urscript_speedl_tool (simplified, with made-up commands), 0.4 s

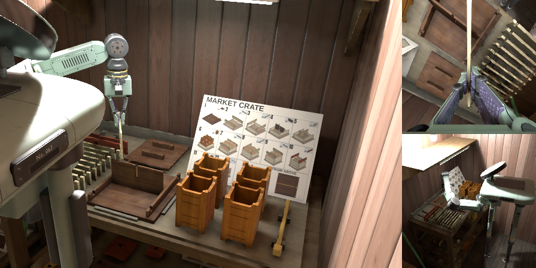R -248 448 1074, 1 100 0, -97 0 -24, 5. Base. Camera 663, 2 41 91, 100 -6 0

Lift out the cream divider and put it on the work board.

speedl(in_tool([-0.145, 0.053, 0.010, 0.00, 0.00, -0.65]), a=5)
rq_move(255)
set_base([0.000, 0.000, 0.000])
